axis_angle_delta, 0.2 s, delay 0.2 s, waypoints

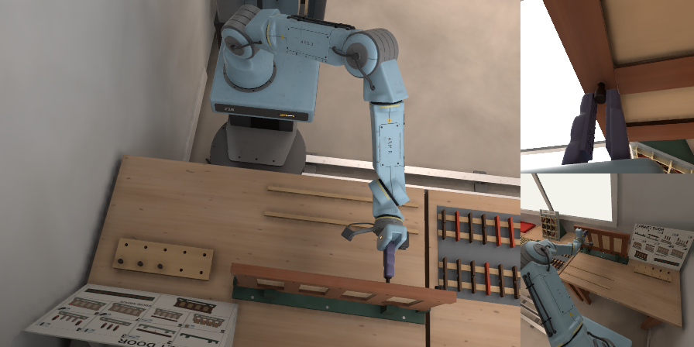R 681 408 252, 100 2 1, 1 0 -100, 11. Base. Camera 940 180 1287, -40 -8 -91, -14 99 -2

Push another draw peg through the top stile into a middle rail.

position: 0.5 0.0 -0.1; rotation: -0.48 0.68 0.55 0.1; gripper: 0.0
base: 0.0 0.1 0.0
